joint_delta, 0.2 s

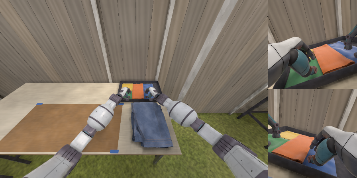R joints 40 36 -48 86 13 -25 59, 802 -137 855, 39 39 -83, 91 0 42, 26, tips 21 35 153, 30 81 155, 6 81 154. L joints 32 19 -32 87 13 -32 39, 801 51 857, 39 -39 -84, -91 0 -42, 27, tips 21 -35 153, 30 -81 154, 6 -81 154. Torso joints 561. Base. Head 0 42. Camera 122 0 1549, 74 0 -67, 0 -100 0

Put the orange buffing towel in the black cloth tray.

R501503499501503501499501t500500500i500500500m500500500 L500503500502503500500500t500500500i500501500m500500500 B500500500 E500500
